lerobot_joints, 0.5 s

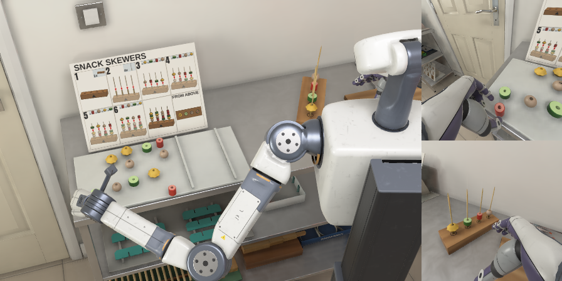R joints 74 56 -85 115 -117 36 -124, 536 -93 153, -3 48 -88, 94 32 14, 96, tips 15 -12 123, 21 106 124, 4 106 125, -13 107 122, -28 104 102. L joints -45 29 77 88 74 -58 12, 146 748 48, 47 -19 -86, -37 -93 0, 22, tips 15 -21 124, 15 -72 125, 6 -44 74, -10 -40 66, -22 -39 59. Torso joints 730. Base. Camera -840 372 1261, 72 3 -69, 2 -100 -1
{"right_j1.pos": 73.9, "right_j2.pos": 56.1, "right_j3.pos": -84.6, "right_j4.pos": 115.2, "right_j5.pos": -117.4, "right_j6.pos": 36.2, "right_j7.pos": -123.8, "right_grip.pos": 100, "right_thumb_x.pos": 15.0, "right_thumb_y.pos": -12.0, "right_thumb_z.pos": 123.1, "right_index_x.pos": 21.1, "right_index_y.pos": 105.7, "right_index_z.pos": 124.2, "right_middle_x.pos": 4.0, "right_middle_y.pos": 106.2, "right_middle_z.pos": 125.3, "right_ring_x.pos": -12.5, "right_ring_y.pos": 106.7, "right_ring_z.pos": 121.6, "right_little_x.pos": -28.1, "right_little_y.pos": 104.4, "right_little_z.pos": 102.2, "left_j1.pos": -45.4, "left_j2.pos": 28.6, "left_j3.pos": 77.1, "left_j4.pos": 88.1, "left_j5.pos": 74.2, "left_j6.pos": -57.9, "left_j7.pos": 11.5, "left_grip.pos": 23, "left_thumb_x.pos": 15.0, "left_thumb_y.pos": -21.1, "left_thumb_z.pos": 124.2, "left_index_x.pos": 15.3, "left_index_y.pos": -72.4, "left_index_z.pos": 125.4, "left_middle_x.pos": 6.5, "left_middle_y.pos": -43.6, "left_middle_z.pos": 74.5, "left_ring_x.pos": -10.0, "left_ring_y.pos": -40.0, "left_ring_z.pos": 66.2, "left_little_x.pos": -21.5, "left_little_y.pos": -39.0, "left_little_z.pos": 59.3, "t1.pos": 730.1, "forward.pos": 0.0, "left.pos": 0.0, "turn_left.pos": 0.0}

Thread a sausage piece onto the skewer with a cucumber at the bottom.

{"right_j1.pos": 73.9, "right_j2.pos": 56.1, "right_j3.pos": -84.6, "right_j4.pos": 115.2, "right_j5.pos": -117.4, "right_j6.pos": 36.2, "right_j7.pos": -123.8, "right_grip.pos": 100, "right_thumb_x.pos": 14.9, "right_thumb_y.pos": -11.9, "right_thumb_z.pos": 123.1, "right_index_x.pos": 21.1, "right_index_y.pos": 105.6, "right_index_z.pos": 124.2, "right_middle_x.pos": 3.9, "right_middle_y.pos": 106.2, "right_middle_z.pos": 125.3, "right_ring_x.pos": -12.6, "right_ring_y.pos": 106.7, "right_ring_z.pos": 121.6, "right_little_x.pos": -28.2, "right_little_y.pos": 104.3, "right_little_z.pos": 102.2, "left_j1.pos": -43.7, "left_j2.pos": 28.1, "left_j3.pos": 74.7, "left_j4.pos": 87.6, "left_j5.pos": 72.8, "left_j6.pos": -56.1, "left_j7.pos": 11.3, "left_grip.pos": 23, "left_thumb_x.pos": 15.1, "left_thumb_y.pos": -21.0, "left_thumb_z.pos": 124.2, "left_index_x.pos": 15.2, "left_index_y.pos": -71.9, "left_index_z.pos": 126.0, "left_middle_x.pos": 6.5, "left_middle_y.pos": -43.8, "left_middle_z.pos": 74.9, "left_ring_x.pos": -9.3, "left_ring_y.pos": -40.1, "left_ring_z.pos": 65.8, "left_little_x.pos": -21.4, "left_little_y.pos": -39.0, "left_little_z.pos": 59.2, "t1.pos": 730.1, "forward.pos": -0.1, "left.pos": -0.2, "turn_left.pos": 0.0}
